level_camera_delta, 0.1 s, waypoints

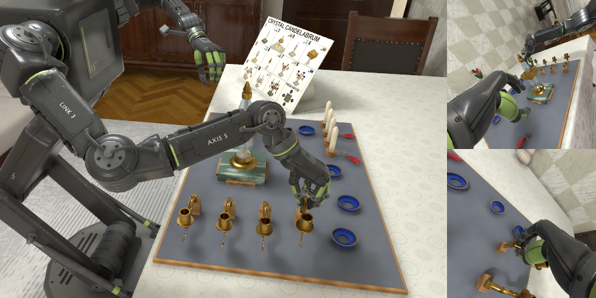R 187 516 589, -2 99 -10, 99 0 -14, 3, tips 15 38 124, 23 57 125, 6 55 125, -10 42 56, -22 42 51. L -39 406 1020, 14 87 -47, -53 47 71, 42, tips 15 -18 124, 24 -76 126, 7 -75 125, -10 -40 66, -22 -39 59. Base. Camera 616, 1 54 84, 100 -1 0

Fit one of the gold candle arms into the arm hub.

R500495499501500500497t503526488i498487495m499488494r500500500l501499501 L500500500500500500500t500499500i500501500m500500500r500500500l500500499 B500500500
